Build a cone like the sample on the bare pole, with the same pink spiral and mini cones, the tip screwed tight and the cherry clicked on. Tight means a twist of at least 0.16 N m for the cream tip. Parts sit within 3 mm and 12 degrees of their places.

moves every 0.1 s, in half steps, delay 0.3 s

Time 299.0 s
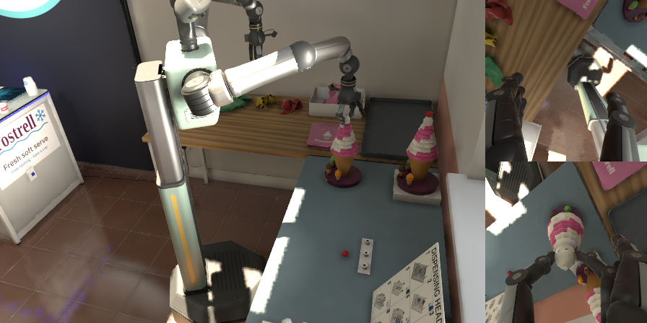C534 R589707619500600500586500551025t500476645i523577645m500519646r477586642e535616570 L504665702500600499511499401126t500576645i523426647m500426647r477426647e445591746

R499496494500520500500
hold
hold
R499496494498496499500t500510497m500487495
R499496494498492499500t500503499m500496499
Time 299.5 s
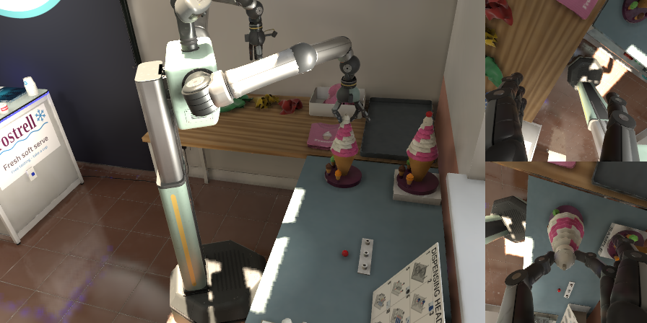C534 R589707619500600500600500497025t500476645i523577645m500519646r477586642e535618569 L504665702500600500511500401126t500576645i523426647m500426647r477426647e445591746

R499496494501482498500t500499500m500501500
R499496494501468498500
R498498493500438500500m500501500
R498498496500410500500t500500499m500501500
R497498500501398498500t500498500i500502499m500503500r500501499e491476514
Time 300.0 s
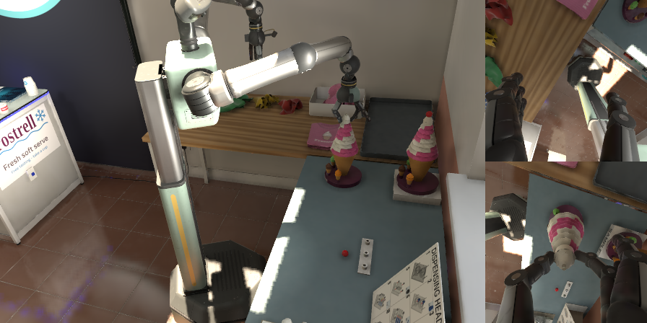C534 R589707619500600500600500504027t500474645i523577645m500519646r477586642e535618569 L504665702500600499511499401126t500576645i523426647m500426647r477426647e445591746

R496498499501396498500t500494500i500509496m500509500r500506496
R495498496501396498500t500495500i500513493r500510493
R497498497501396498500t500497500i500517490r500511492e496494507
R497498497501396498500i500515490r500509493e499502507
R497498497501398498500i500512492r500508494e501504506
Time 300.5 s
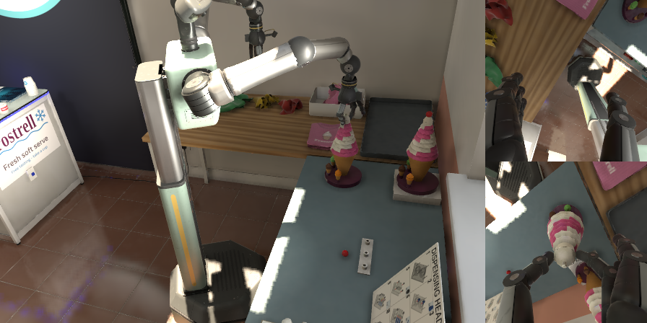C534 R589707619500600500559500581037t500471645i523583643m500526646r477589640e533611571 L504665702500600499511499401126t500576645i523426647m500426647r477426647e445591746

R498498496501398498500e501504508
R497498497501398498500i500503497r500503497e501506508
R497498497500398497500e499502507
R497498497500396497500i500503497r500503497e499502507
R497498497500398500500i500502498r500503498e499504507
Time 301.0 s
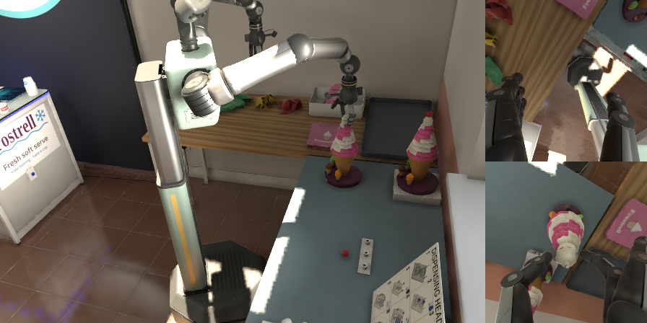C534 R589707619500600500474500597043t500469645i523601631m500530646r477601631e533611571 L504665702500600500511500401126t500576645i523426647m500426647r477426647e445591746

R497500497500398500500e501508508
R500500497501396498500r500503497e501506506
R498498496501396498500e501504506
R497496497501396498500i500503498r500501499e499502507
R497498497501396498500i500505496e499502507
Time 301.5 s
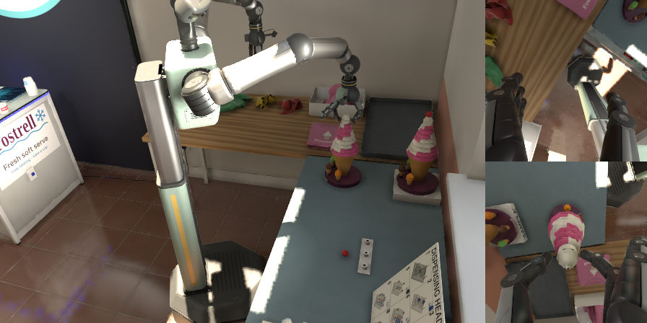C534 R589707619500600500403500523043t500469645i523598633m500530646r477601630e533611571 L504665702500600500511500401126t500576645i523426647m500426647r477426647e445591746

R497498497501398498500i500504496e501506506
R497498497501396498500i500503497e501504506
R497500497501398498500e501504508
R497498497500398497500i500503498e499502507
R497498497500398497500e499502507
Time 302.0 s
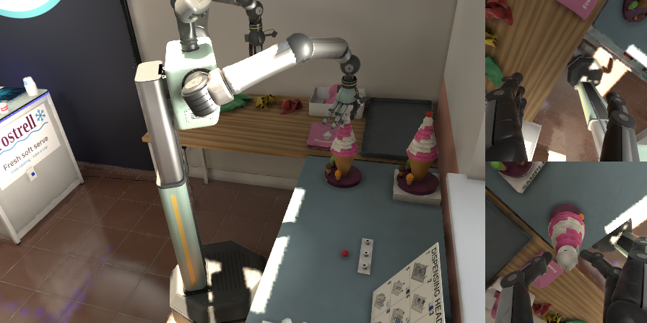C534 R589707619500600500421500438043t500469645i523601631m500530646r477603629e533611571 L504665702500600500511500401126t500576645i523426647m500426647r477426647e445591746

R497498497501396498500e502506504
R497498497500396500500e501506506
R498500496500396500500i500501499
R497498497501396498500
R497498497501396498500e492486509
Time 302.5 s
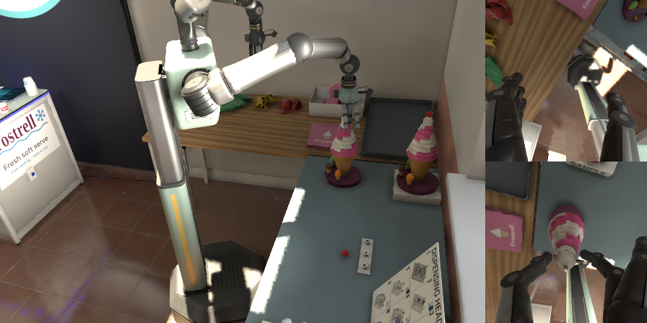C534 R589707619500600500508500400043t500469645i523602630m500530646r477603629e533610571 L504665702500600500511500401126t500576645i523426647m500426647r477426647e445591746

R497498497501398498500
R497500497500404500500e484476523
R498498496500440500500
R498498496500480500500
R498498496
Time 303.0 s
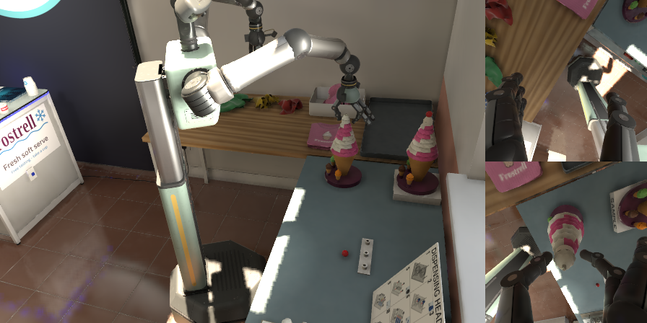C534 R589707619500600500588500452043t500469645i523603629m500530646r477603629e531606573 L504665702500600499511499401126t500576645i523426647m500426647r477426647e445591746

hold
Rt500502500m500499500
R497498497500504500500t500505500m500496500
R497498497500506500500t500509500m500492500
Rt500505500m500490501
